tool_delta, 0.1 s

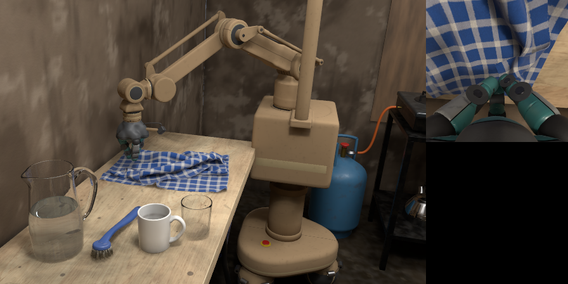R -250 523 1264, 0 100 1, -60 0 -80, 3, tips 0 -9 119, 12 7 121, -11 6 121. Camera 592, 1 35 94, 100 -4 0

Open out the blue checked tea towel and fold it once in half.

R504508500500500500514t500488502i505503500m494504500
